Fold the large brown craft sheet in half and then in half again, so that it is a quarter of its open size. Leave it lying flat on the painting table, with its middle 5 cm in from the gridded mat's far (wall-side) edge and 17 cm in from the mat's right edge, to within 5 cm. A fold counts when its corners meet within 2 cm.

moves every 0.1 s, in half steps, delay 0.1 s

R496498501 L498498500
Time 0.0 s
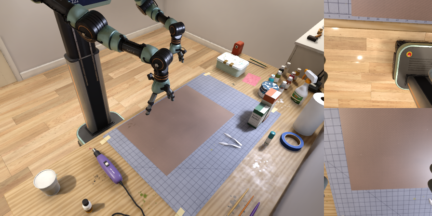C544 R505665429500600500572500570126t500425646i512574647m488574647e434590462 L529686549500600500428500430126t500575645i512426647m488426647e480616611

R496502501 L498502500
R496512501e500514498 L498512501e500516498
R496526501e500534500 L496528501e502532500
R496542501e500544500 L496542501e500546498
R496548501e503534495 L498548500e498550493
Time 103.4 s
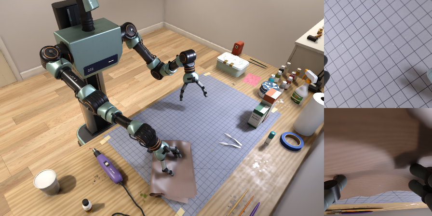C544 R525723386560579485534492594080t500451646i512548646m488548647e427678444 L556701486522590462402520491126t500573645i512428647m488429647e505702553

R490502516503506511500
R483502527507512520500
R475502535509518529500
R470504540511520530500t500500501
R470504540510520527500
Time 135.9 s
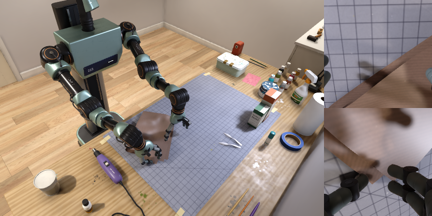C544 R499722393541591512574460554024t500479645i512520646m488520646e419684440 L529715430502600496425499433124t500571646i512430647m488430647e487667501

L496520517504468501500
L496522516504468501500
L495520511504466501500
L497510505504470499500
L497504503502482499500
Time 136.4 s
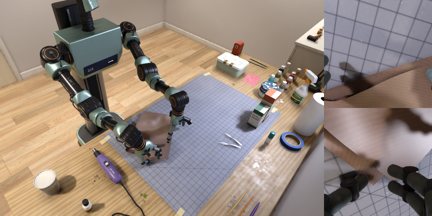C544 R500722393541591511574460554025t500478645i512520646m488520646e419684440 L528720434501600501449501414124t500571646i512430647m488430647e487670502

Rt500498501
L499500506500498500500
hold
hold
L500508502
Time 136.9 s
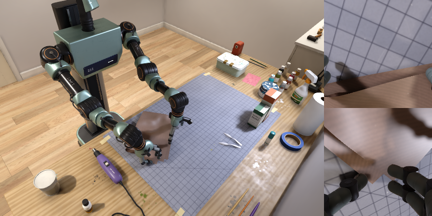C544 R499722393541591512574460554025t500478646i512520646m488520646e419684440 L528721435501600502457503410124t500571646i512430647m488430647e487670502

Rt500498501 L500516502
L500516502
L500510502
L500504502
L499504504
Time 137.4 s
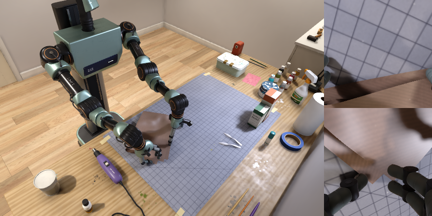C544 R499722393541591512574460554025t500478646i512520646m488520646e419684440 L528724434501600502457503410124t500571646i512430647m488430647e487669502

Rt500499501 L499504504
Lt500499500
hold
Rt500499500
R501502504
hold
L499506504
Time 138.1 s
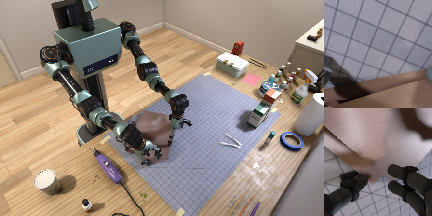C544 R499722393541591512574460554025t500478646i512520646m488520646e419684440 L528724434501600502456502410124t500571645i512430647m488430647e488669502

hold
L499508506t500499501
hold
hold
L497508505
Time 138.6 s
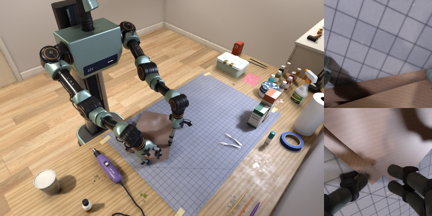C544 R499722393541591512574460554025t500478646i512520646m488520646e419684440 L528724434501600501456501410125t500572645i512430647m488430647e488670502

Lt500498501
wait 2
R503502503
R507502504502500500500
R513500507504500501500
R516500510506500501500t500499500
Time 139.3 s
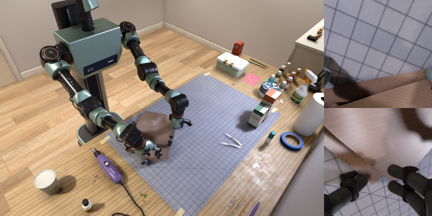C544 R500722393540591512574460554025t500478646i512520646m488520646e419684440 L528724434501600500456501410124t500571646i512430647m488430647e488670503

R518500511
R518500511504498501500t500500501
R518500509504498501500t500500501
R517500508506498501500t500501500
R515500508
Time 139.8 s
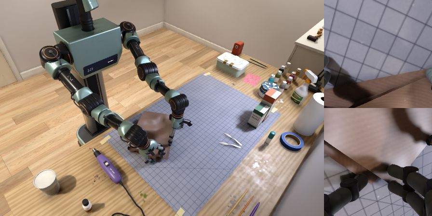C544 R504722395539591516574459553024t500479646i512520646m488520646e423678439 L528724434501600500456501410124t500571646i512430647m488430647e488670503

R513500507504500501500t500499500
R509500506
Lt500498501
hold
hold
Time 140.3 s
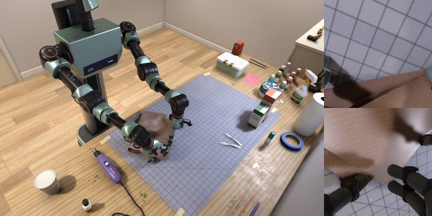C544 R507722397538591519574458552024t500479645i512520646m488520646e425672438 L528724434501600500456501410124t500571646i512430647m488430647e488670503

hold
Lt500498500
Rt500495500i500504500m500504500
R500494502496502507500t500485500i500512500m500512500
R500488502494506517500t500474499i500520500m500520500 Lt500497501
R500480502491508518500t500463498i500526500m500526500
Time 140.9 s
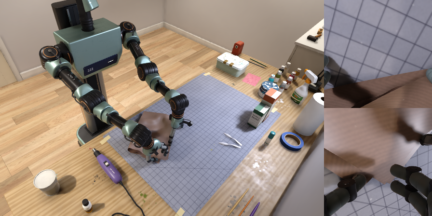C544 R507721397535592517576462552037t500472645i512526647m488526646e425672439 L528724434501600500456501410124t500571645i512430647m488430647e488670503

R498474501491510518500t500466498i500528500m500528500 L499508506
R494476499492510517500t500474499i500528500m500527500
R489478495492510515500t500487502i500522500m500521500
R483486494495510513500t500494501i500514499m500515499 Lt500497502
R479488493497508512500t500496501i500507499 L497508505
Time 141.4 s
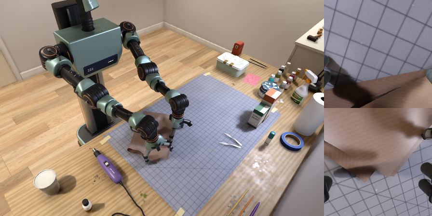C544 R505716396521597508586478547116t500431645i512565647m488564647e430663440 L528724434501600500456501410124t500571645i512430647m488430647e488670502

R477492492497508512500
R475494492497510512500t500499500m500501500
R475496492498510510500t500501500
R475496492496508509500
R475498492496508509500
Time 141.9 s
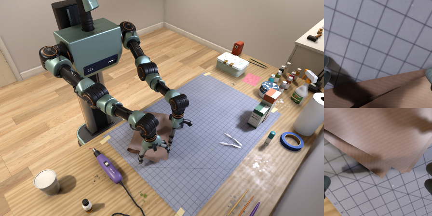C544 R499715393512599504591487540122t500430645i512569646m488569646e430662440 L528724434501600500456500410124t500571646i512430647m488430647e488670503

R475498494498510508500
R475500492499510506500
R475500492499508506500
R475500492497508505500
R475500492497510505500
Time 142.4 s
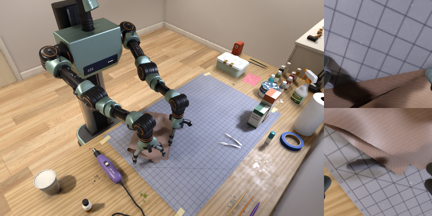C544 R493715390506600501594494533122t500430645i512569646m488569646e428667440 L528724434501600500456500410124t500571646i512430647m488430647e488670503

R477500492497510505500 Lt500498500
R477502492497510505500
R477502492497508503500
R475504492497508503500 Lt500498501
R478506490497510503500 Lt500498501
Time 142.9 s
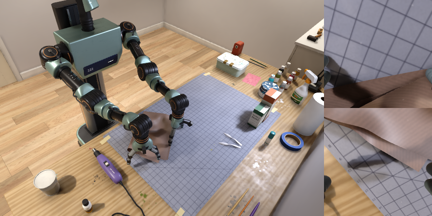C544 R487715388503600498597498525122t500430645i512569646m488569646e426672440 L528724434501600500456500410124t500571645i512430647m488430647e488670503

R482510491497510503500
R489510493497508503500
R495508497497508503500
R498504500497506503500
hold
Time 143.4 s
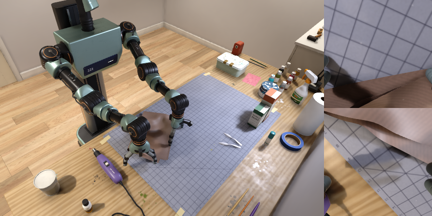C544 R484718386499600495599502517122t500430645i512569646m488569646e425675440 L528724434501600500456501410124t500571645i512430647m488430647e488670503

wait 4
R498500500 Lt500498502
R498502500
hold
hold
hold
R505508503 Lt500499500
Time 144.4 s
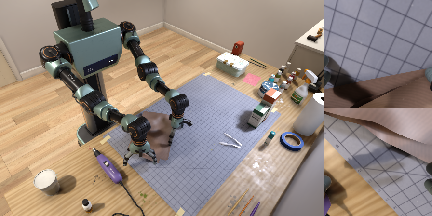C544 R484718386499600495599502516122t500430645i512569646m488569646e425674440 L528724434501600500456500410124t500571646i512430647m488430647e488670503

R509516504
R509520504
R505518503
R501516502
R500512502
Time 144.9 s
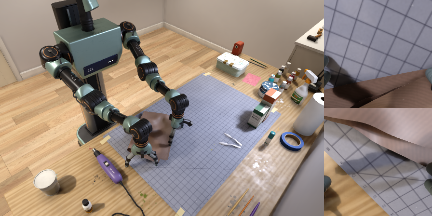C544 R485722386499600495599502516122t500430645i512569646m488569646e426674441 L528724434501600500456500410124t500571646i512430647m488430647e488670503

R498506500 Lt500499500
R498502500
hold
R500500502
hold
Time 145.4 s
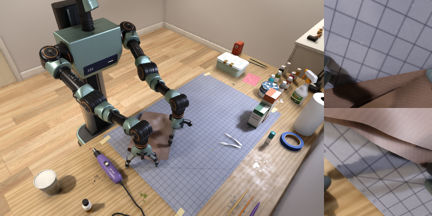C544 R485724386499600495599502516122t500430645i512569646m488569646e426674441 L528724434501600500456501410124t500571645i512430647m488430647e488670503

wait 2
Lt500498501
hold
R500502502
R500504502
R498504501
R498506501
hold
Ri500500501
Lt500498502
hold
R501504502
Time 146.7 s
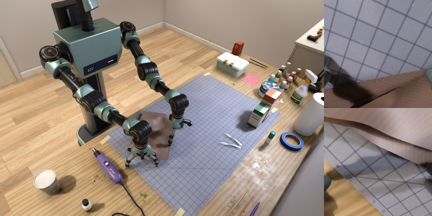C544 R485724386500600495599501516122t500430645i512569647m488569646e425675441 L528724434501600500456501410124t500571645i512430647m488430647e488670502

R505506505 Lt500498501
R510506511
R513506514 Lt500498500
R515506514
R513504514i500501499
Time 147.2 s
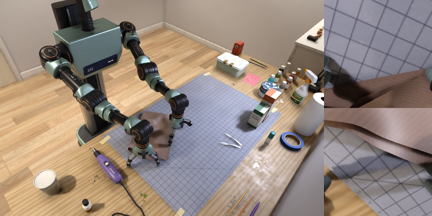C544 R487724387500600495599501516122t500430645i512569647m488569646e427673441 L528724434501600500456500410124t500571646i512430647m488430647e488670502

R513504515
R513506515
R513504514
R513504514
R511504513
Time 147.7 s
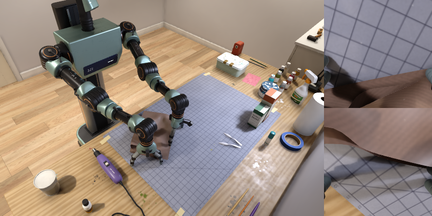C544 R491724390500600495599501516122t500430645i512569646m488569646e429670442 L528724434501600500456501410124t500571645i512430647m488430647e488670502

R507506512
R504506509
hold
Ri500501501
hold
